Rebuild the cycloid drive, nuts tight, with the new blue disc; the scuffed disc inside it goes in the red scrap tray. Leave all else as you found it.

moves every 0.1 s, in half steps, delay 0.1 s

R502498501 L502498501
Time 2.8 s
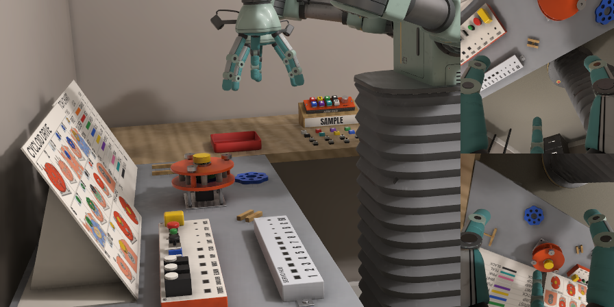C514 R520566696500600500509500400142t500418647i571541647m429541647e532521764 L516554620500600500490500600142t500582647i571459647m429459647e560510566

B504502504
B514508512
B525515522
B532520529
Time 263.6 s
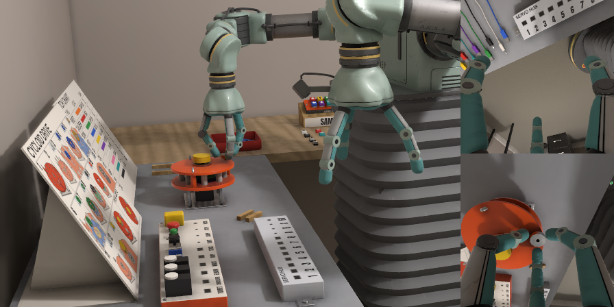C514 R496601662500600500599500483030t500477646i520511646m480511646e505535732 L549575522500600500480500598142t500582647i571459647m429459647e619529519

R501498503500344500500t500499500i501501500
R503498504500344500500
R503498504500346500500
R502496501500346500500
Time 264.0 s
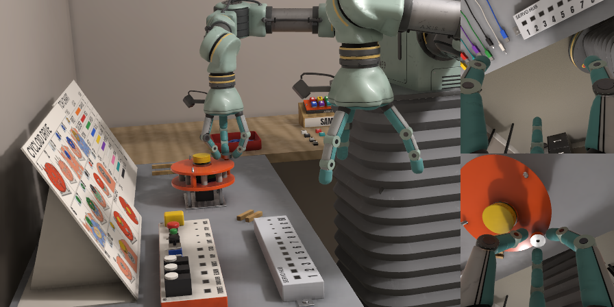C514 R496601662500600500577500564032t500476647i521512646m479512647e505530731 L549575522500600500480500598142t500582647i571459647m429459647e619529519

R502496501500346500500
R501496503500346500500
R503498504500346500500
R501498503500344500500
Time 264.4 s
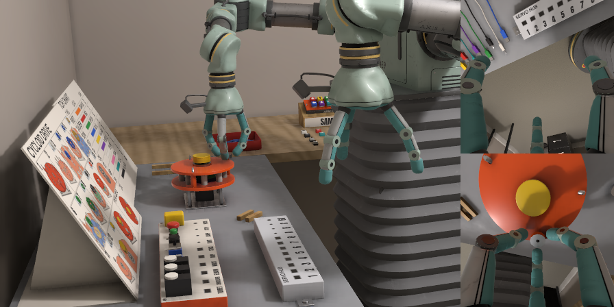C514 R496601662500600500503500600033t500476646i521512646m479512647e505524730 L549575522500600500480500598142t500582647i571459647m429459647e619529519

R501498503500344500500
R501498503500344500500
R501498503500346500500
R502496501500346500500
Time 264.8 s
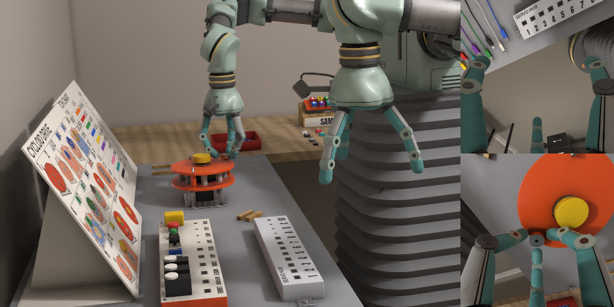C514 R496601662500600500426500567033t500476646i521512646m479512647e506520728 L549575522500600500480500598142t500582647i571459647m429459647e619529519

R504498502500346500500
R504496502500344500500
R501498503500352500500
R501498503500392500500
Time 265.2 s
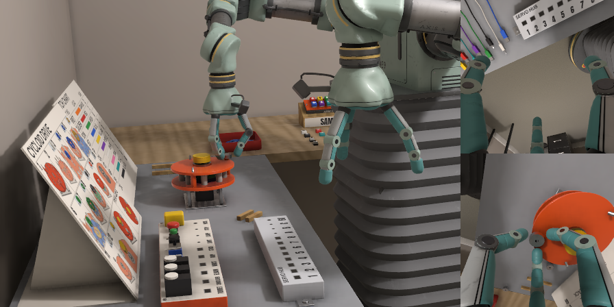C514 R496601662500600500401500488033t500476646i521512646m479512647e506517727 L549575522500600500480500598142t500582647i571459647m429459647e619529519

R501498503
hold
R501496503500492500500
hold
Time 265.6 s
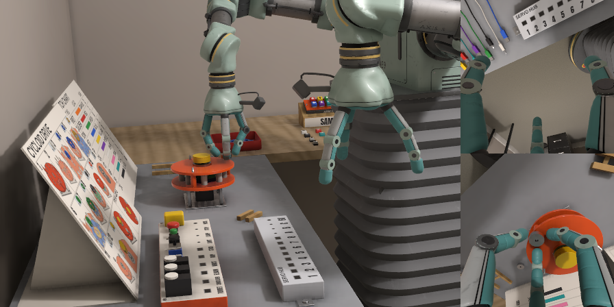C514 R496601662500600500416500445033t500476646i521512646m479512647e506515727 L549575522500600500480500598142t500582647i571459647m429459647e619529519

hold
R504498502
Rt500504500i497498500m504498500
R504500502
R501502503t500504500i497498500m505497500
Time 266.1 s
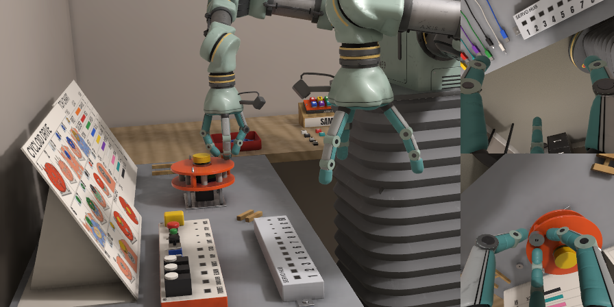C514 R496601662500600500417500444032t500476646i521512646m480512647e506515726 L549575522500600500480500598142t500582647i571459647m429459647e619529519

R501504503t500504500i496498500m504498500
R501504503500510500500t500504500m503498500
R502504501500526500500t500499500i496498500m500500499
R502504501500558500500t500504498i496498498m507496497
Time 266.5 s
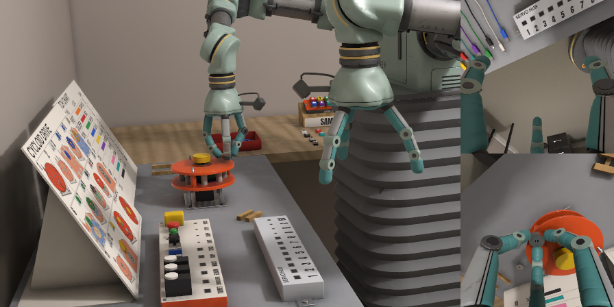C514 R496601662500600500417500445022t500481647i517510646m484509647e506516726 L549575522500600500480500598142t500582647i571459647m429459647e619529519

R502502501500594500500t500507496i492495495m511493494
R501500503500624500500t500512495i489494493m515491492
R502500501500640500500t500512495i488494494m514491492
R502498501500648500500t500513494i486493493m516490491
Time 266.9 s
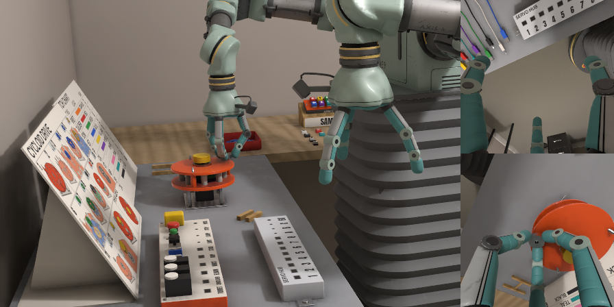C514 R496602662500600500401500484019t500481646i515508645m485509646e506517727 L549575522500600500480500598142t500582647i571459647m429459647e619529519

R502498501499650502500t500514493i484492491m517488489
R502498501499650502500t500515493m518487489
R502498501499650502500i484492491e496534512
R502498501500650500500t500514493
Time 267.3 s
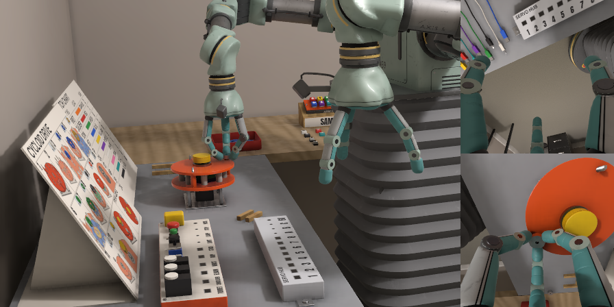C514 R496602662500600500421500561018t500482646i515508645m485509646e505521728 L549575522500600500480500598142t500582647i571459647m429459647e619529519

R502498501500650500500
R499498502500652500500
R501498503499652502500
R501498503499652502500
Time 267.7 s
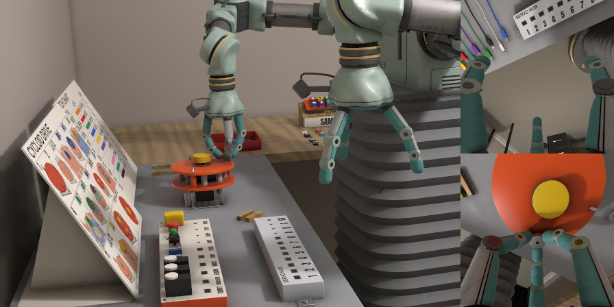C514 R496602662501600500492500600018t500483645i514509645m485509646e505526729 L549575522500600500480500598142t500582647i571459647m429459647e619529519

R502498501499650502500
R500498500500650500500
R500498500500650500500
R499498502500652500500
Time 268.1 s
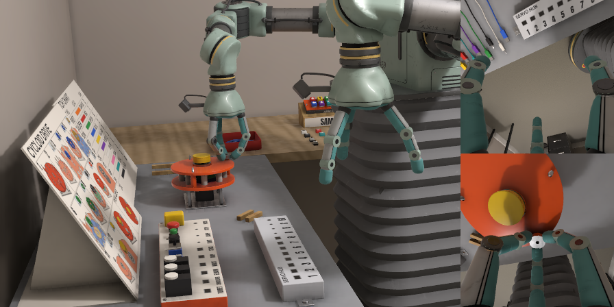C514 R496602662500600500568500573018t500483645i515509645m485508646e505531731 L549575522500600500480500598142t500582647i571459647m429459647e619529519

R501498503500652500500
R501498503500652500500
R501498503500650500500i484490490
R501498503500650500500
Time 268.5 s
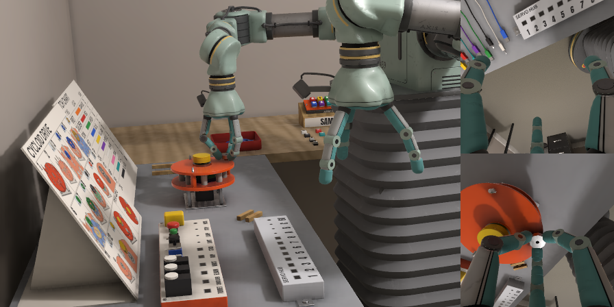C514 R496602662500600500600500498018t500483645i515509645m486508646e505536732 L549575522500600500480500598142t500582647i571459647m429459647e619529519

R501498503500650500500
R501498503500652500500
R501498503500652500500
R502498501500652500500
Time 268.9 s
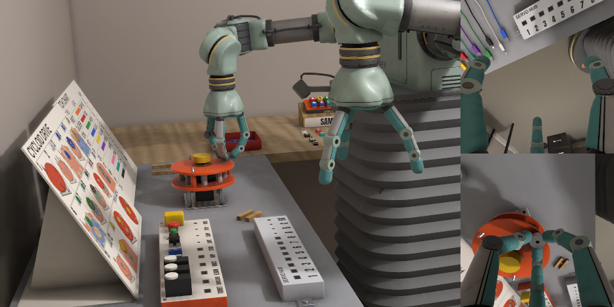C514 R496602662500600500566500425018t500483645i515509645m486508646e505542732 L549575522500600500480500598142t500582647i571459647m429459647e619529519

R502498501500650500500
R502498501500626500500
R504498502500582500500
Rt500512495i486493493m514491492
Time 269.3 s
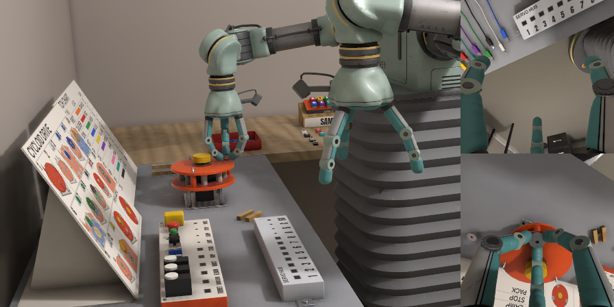C514 R496602662500600500491500400018t500482645i515508645m486508646e506549731 L549575522500600500480500598142t500582647i571459647m429459647e619529519

Rt500510496i489495495m512493494
hold
hold
R502492501t500508496i491495495m510494494
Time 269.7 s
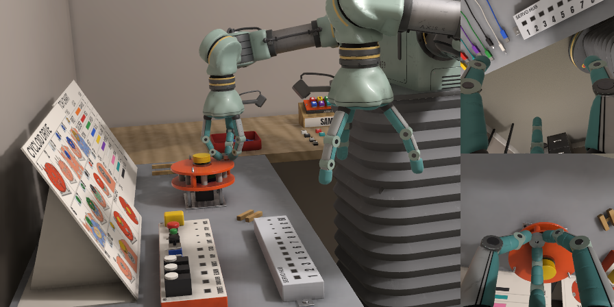C514 R496602662500600500474500404019t500482646i515508645m486508646e506550731 L549575522500600500480500598142t500582647i571459647m429459647e619529519

R502488501500492500500t500503499i497498499m504498499
R502488501500452500500t500499500i501500500m499500500
R502488501500406500500t500498500i502501500m498501500
R501492503500370500500t500497499i503502499m498502499
R503496504500354500500t500497500i503502500
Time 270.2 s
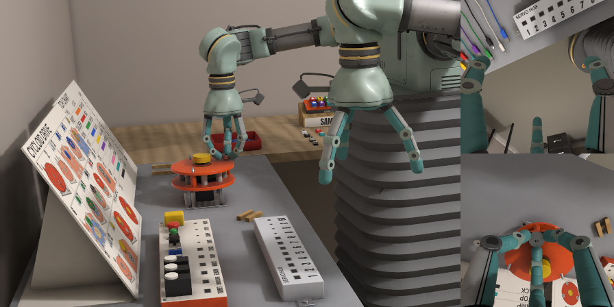C514 R496601662500600500494500400022t500480646i516509646m484509647e505547731 L549575522500600500480500598142t500582647i571459647m429459647e619529519

R501498503500350500500t500498500m496502500
R501498503500348500500t500498500i502501501m496502500
R501498503500346500500i502501501
R501496503500346500500t500499501
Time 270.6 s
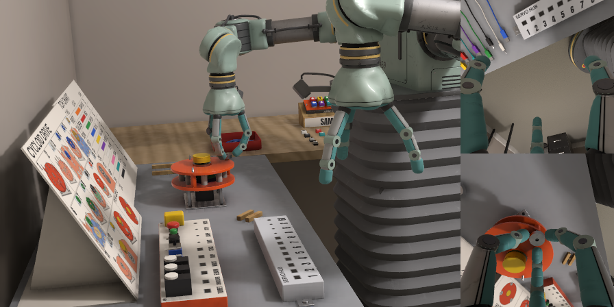C514 R496601662500600500569500427029t500477646i519511646m481511646e505540731 L549575522500600500480500598142t500582647i571459647m429459647e619529519

R501496503500346500500m499501501
R503496504500346500500
R503498504498344499500
R501498503498344499500
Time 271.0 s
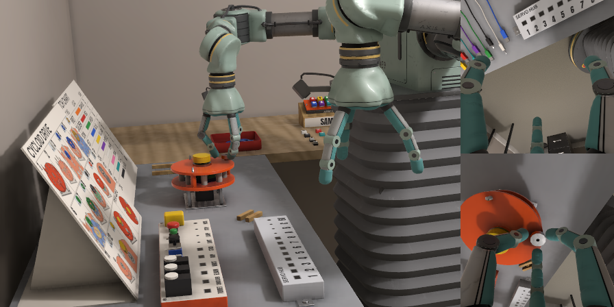C514 R496601662500600500600500504032t500476647i520511646m479512647e505534731 L549575522500600500480500598142t500582647i571459647m429459647e619529519

R501498503500344500500
R502496501500346500500
R502496501500346500500
R502496501500346500500
